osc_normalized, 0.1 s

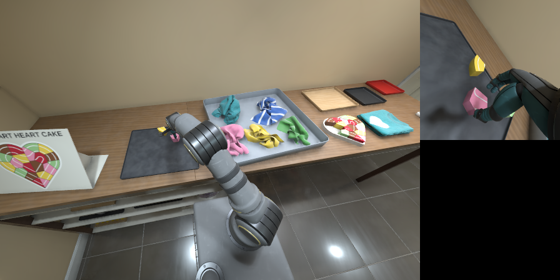R 570 258 65, 0 0 -100, 97 25 0, 48, tips 13 9 104, 17 70 106, 3 70 106. Base. Head -10 52. Camera 14 146 678, 61 -11 -79, -17 -98 0

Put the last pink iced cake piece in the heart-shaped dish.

[0.000, -0.001, -0.030, 0.000, 0.000, 0.000, -0.20, 0.000, 0.000, 0.000, 0.000, 0.000, 0.000, 0.000, 0.000, 0.000, 0.000, 0.000, 0.000, 0.000, 0.000]
